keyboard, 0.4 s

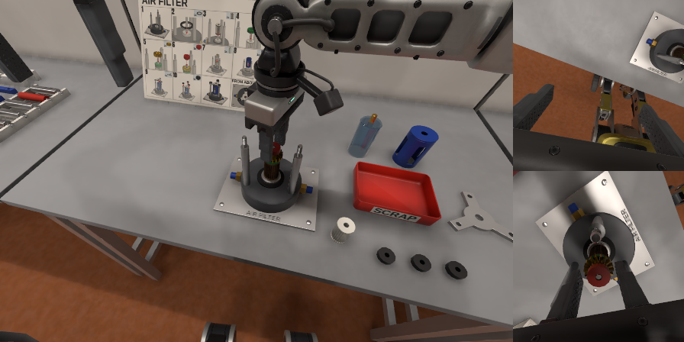R 32 284 298, 1 100 0, -53 1 -85, 42. L -204 109 233, 0 100 0, 100 0 -9, 110. Base. Head 5 50. Camera 423, 0 77 64, 100 0 0

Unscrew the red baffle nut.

R> d1 e9
